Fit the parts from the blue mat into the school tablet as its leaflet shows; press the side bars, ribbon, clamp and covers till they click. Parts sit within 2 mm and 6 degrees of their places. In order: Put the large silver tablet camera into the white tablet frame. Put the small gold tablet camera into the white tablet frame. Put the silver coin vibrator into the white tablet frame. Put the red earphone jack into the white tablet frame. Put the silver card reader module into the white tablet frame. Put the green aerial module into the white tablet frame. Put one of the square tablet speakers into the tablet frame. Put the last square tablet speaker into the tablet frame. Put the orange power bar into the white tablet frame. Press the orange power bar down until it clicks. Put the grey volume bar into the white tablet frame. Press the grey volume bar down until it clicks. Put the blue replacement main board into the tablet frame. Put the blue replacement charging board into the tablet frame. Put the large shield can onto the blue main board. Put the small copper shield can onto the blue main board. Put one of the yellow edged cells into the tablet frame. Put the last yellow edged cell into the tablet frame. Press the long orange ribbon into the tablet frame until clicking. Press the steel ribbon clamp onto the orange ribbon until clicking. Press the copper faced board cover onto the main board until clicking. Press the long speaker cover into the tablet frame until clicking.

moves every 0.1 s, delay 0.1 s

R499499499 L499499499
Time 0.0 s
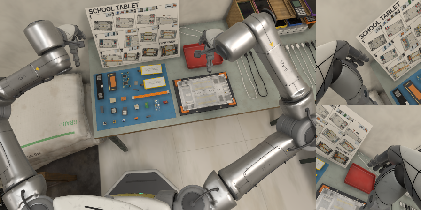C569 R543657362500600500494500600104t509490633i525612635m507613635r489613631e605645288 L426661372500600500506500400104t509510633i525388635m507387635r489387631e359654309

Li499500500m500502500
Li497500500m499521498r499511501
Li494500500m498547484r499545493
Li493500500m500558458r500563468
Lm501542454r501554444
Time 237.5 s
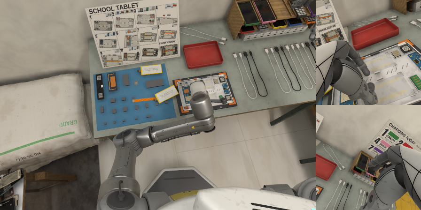C569 R609619366500600500494500600104t509490633i525612635m507613635r489613631e671607292 L554724352529595510521504402007t517466622i518433624m507453580r489456571e467710290

L511508494500500499500t501496500i501505500e509503498
L504505497t501496500i500505500
L500503499t501496500i500505500
Lt501496500i500505500
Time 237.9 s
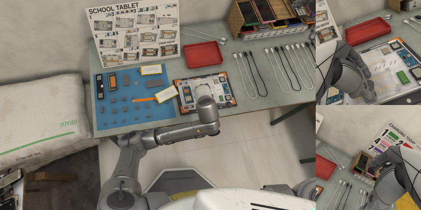C569 R609619366500600500494500600104t509490633i525612635m507613635r489613631e670607292 L559727350530595510521504402000t518461622i519439624m507453580r489456571e472712288

Lt501496501i501505500
Lt501496500
Lt500498500i500501499
Lt500496499i500505498m500500499
Lt501494497i501508496m500500496r500500497
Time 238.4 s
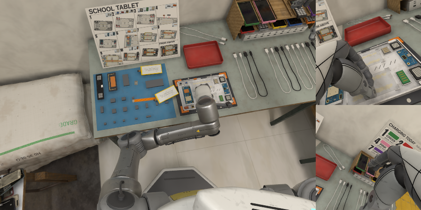C569 R609619366500600500494500600104t509490633i525612635m507613635r489613631e671607292 L559728350530595510521504402000t518457623i520443624m507453581r489456571e472712288

Lt501492497i502509496
Lt501492497m500500496r500500497
L498499499t500493497r500500498
L492496500500498500500t499501500i499499499m500500499r500500499
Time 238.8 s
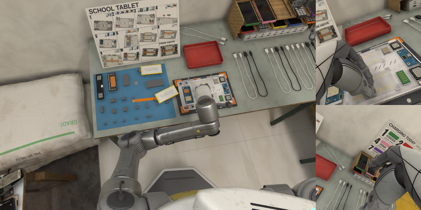C569 R609619366500600500494500600104t509490633i525612635m507613635r489613631e671607292 L559728350530595510521504402000t519456622i521445624m507453576r489456568e472712288

L484493501500496501500t497516503i498482503m500500503r500500502
L473492502500495501500t495525503i496474503m500501504r500500504
L464493502499495501500t496525502i497474502e480498498
L457494503499494502500i498485500m500500502e475497498
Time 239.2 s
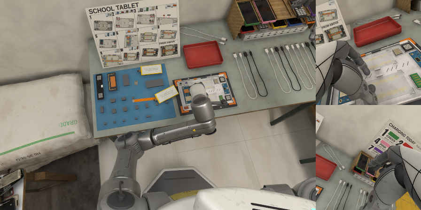C569 R609619366500600500494500600104t509490633i525612635m507613635r489613631e671607292 L550725351529595512527504404019t515474625i518425627m507453579r489456570e469712287

L453494504499493502500t499506500e473498496
L451495505499493502500e472498494
L452496505499494502500e472497493
L454498504499494502500e474497492
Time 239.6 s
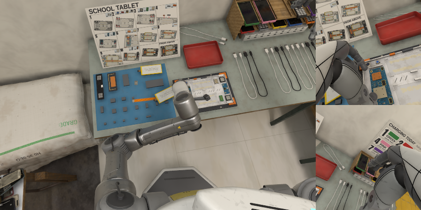C569 R609619366500600500494500600104t509490633i525612635m507613635r489613631e671607292 L530723354525596513536503407033t514484625i516415626m507453580r489456571e456712285

L457499504499494502500e477497492
L464501503499494502500e483497494
L472503502499494502500e488498495
L481504501499495501500e493499497
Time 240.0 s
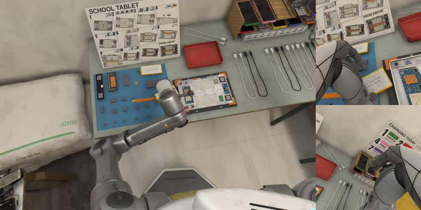C569 R609619366500600500494500600104t509490633i525612635m507613635r489613631e671607292 L512724356522597513544503410034t514484625i516415626m507453580r489456571e446711281

L489505500499497501500
hold
L498501499
L499500499
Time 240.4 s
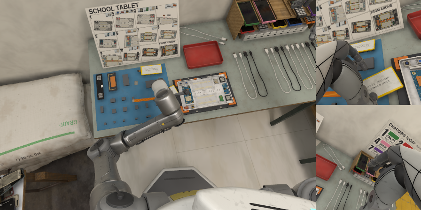C569 R609619366500600500494500600104t509490633i525612635m507613635r489613631e671607292 L508725357520597513548502412034t514484625i516415626m507453580r489456571e443711280

hold
hold
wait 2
L502506500
L504512501501501500500
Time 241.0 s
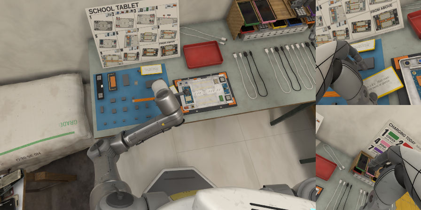C569 R609619366500600500494500600104t509490633i525612635m507613635r489613631e671607292 L508726357520597513548502412034t514484625i516415626m507453580r489456571e443711280

L504513500501502500500
L502512499
L500508500500501499500
L500504500
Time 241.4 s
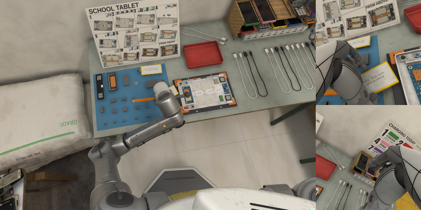C569 R609619366500600500494500600104t509490633i525612635m507613635r489613631e671607292 L510732357520597513546503411034t514484625i516415626m507453580r489456571e444712278

hold
L499500499
Lt501498498i500501498
Lt501495497i500505497
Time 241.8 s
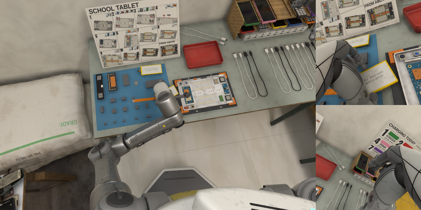C569 R609619366500600500494500600104t509490633i525612635m507613635r489613631e671607292 L510732358521597513546502411034t514484625i516415626m507453580r489456571e444712278

hold
Lt500499500i500501500
Lt499499502i500503500
Lt500496501i501506499m500500497r500500497
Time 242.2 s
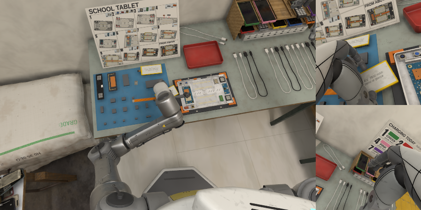C569 R609619366500600500494500600104t509490633i525612635m507613635r489613631e671607292 L510732358521597513546502411030t514481623i516417624m507453580r489456571e444712278

Lt500497501i501505499
Lt500496499i501506498m500500496r500500497
Lt500495499i501506498m500500497r500500497
Lt500494499i501507498m500500497r500500497
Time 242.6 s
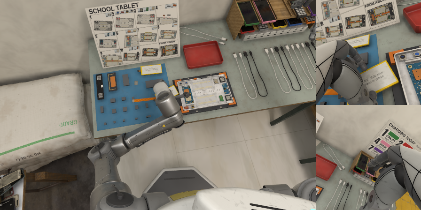C569 R609619366500600500494500600104t509490633i525612635m507613635r489613631e671607292 L510732358521597513546502411029t514481624i517418624m507453576r489456568e444712278

Lt501492498i501508498m500500497r500500497
Lt501492498m500500497r500499497
L500499498
L500498499t501492498m500500497r500499497
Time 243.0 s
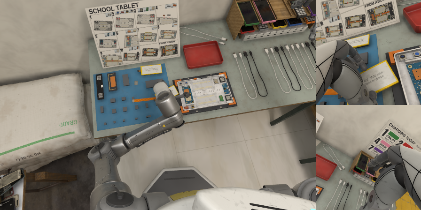C569 R609619366500600500494500600104t509490633i525612635m507613635r489613631e671607292 L510732358521597513546502411029t514481623i517419623m507453572r489456564e444712278

L499497499
L499495499t501491498m500500497r500499498
L499493499
L499491499t501491498m500499498r500499499
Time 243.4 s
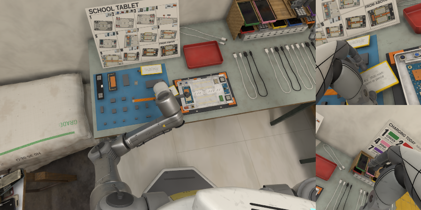C569 R609619366500600500494500600104t509490633i525612635m507613635r489613631e671607292 L510731357521597513546502411029t514481623i517419623m507453569r489455561e444712278

L499490499
L499491499
L500494499
hold
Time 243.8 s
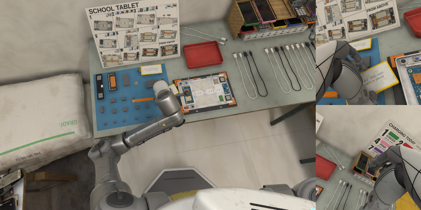C569 R609619366500600500494500600104t509490633i525612635m507613635r489613631e671607292 L510728357521597513546502411030t514481623i517419623m507452568r489454561e444712279

hold
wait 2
L507496498499502500500e503496508
L518492497498504500500e510495513
L531491496497506500500e521496517
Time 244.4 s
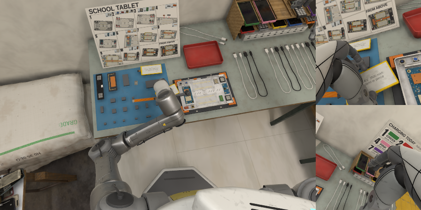C569 R609619366500600500494500600104t509490633i525612635m507613635r489613631e671607292 L512727357521597512545502411030t514481623i517419623m507452568r489454561e445711281

L542491495496507500500e529497520
L549493493495507500500e535496521
L552495493495508500500e538496519
L553497493496508500500e533489522
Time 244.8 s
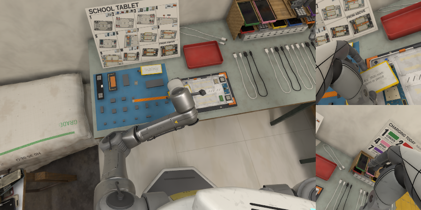C569 R609619366500600500494500600104t509490633i525612635m507613635r489613631e671607292 L529724355521598504536496407030t514481623i517419623m507452568r489454561e457710288

L551500493496508500500e522479530
L544503494496508500500e514474531
L535506495496508499500e510474527
L523508497497506499500e504478520
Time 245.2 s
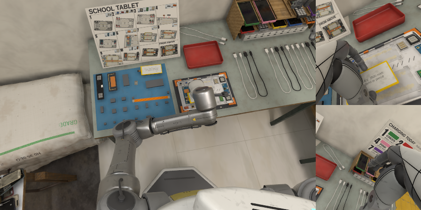C569 R609619366500600500494500600104t509490633i525612635m507613635r489613631e671607292 L551725351520598496524491403030t514481623i517419623m507452568r489454561e468702299

L512509498498503499500e500484514
L504506498e498492507
L499503499
hold
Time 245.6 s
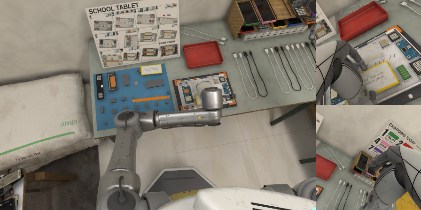C569 R609619366500600500494500600104t509490633i525612635m507613635r489613631e671607292 L559728350520598491519487403030t514481623i517419623m507452568r489454561e469695306

hold
hold
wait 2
L499500499
L500502499
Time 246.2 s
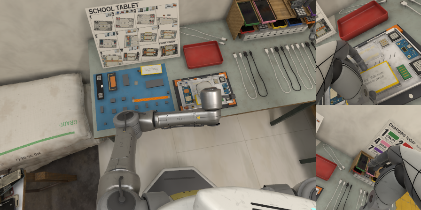C569 R609619366500600500494500600104t509490633i525612635m507613635r489613631e671607292 L559729350520598491519487403030t514481623i517419623m507452568r489454561e469695305

L500503499499500500500
L499503498
L499502498
L500502498
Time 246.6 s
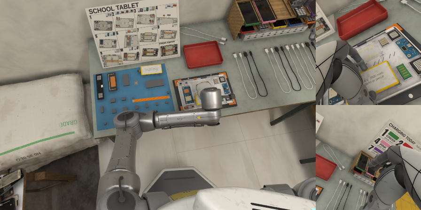C569 R609619366500600500494500600104t509490633i525612635m507613635r489613631e671607292 L559730350520597491519487403030t514481623i517419623m507452568r489454561e469696305

L501502497
L502502497
L501502497
L500502498498500499500
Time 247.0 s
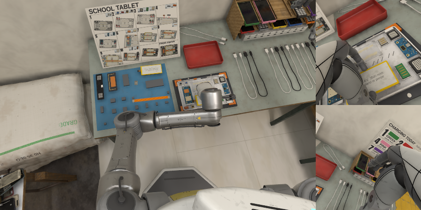C569 R609619366500600500494500600104t509490633i525612635m507613635r489613631e671607292 L559730350520597491519487403030t514482623i517420622m507452568r489454561e470696305

hold
L499502499498500500500
hold
hold
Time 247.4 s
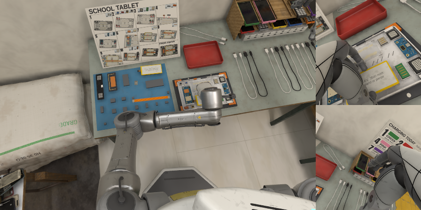C569 R609619366500600500494500600104t509490633i525612635m507613635r489613631e671607292 L559730350521597489519485403030t514482623i517420622m507452568r489454561e470696305

hold
Lt500496499i500503500
Lt500499500i500501500
Lt500500501i500499500
L498502499t500501501i500499501
L498500499t500501502i500498502
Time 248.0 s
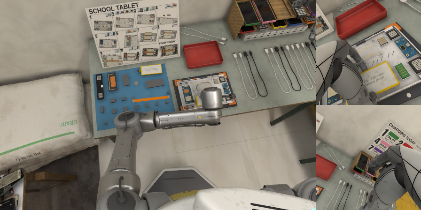C569 R609619366500600500494500600104t509490633i525612635m507613635r489613631e671607292 L559730350521597489519485403031t514483624i517420621m507452568r489454561e470696305

L499497499
L499494498t500499500
L498491498t500499499i499498501
L496489498i499498502m500501504r500501503
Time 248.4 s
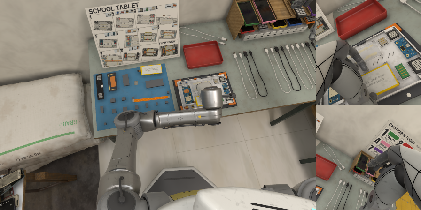C569 R609619366500600500494500600104t509490633i525612635m507613635r489613631e671607292 L559729350521597488519485403032t514483625i517418623m507452568r489454561e470696305

L494489496m500501506r500502506
L495491495i500498501m500499508r500503507
L497494497m500500507r500501506
Lm500500506r500500505
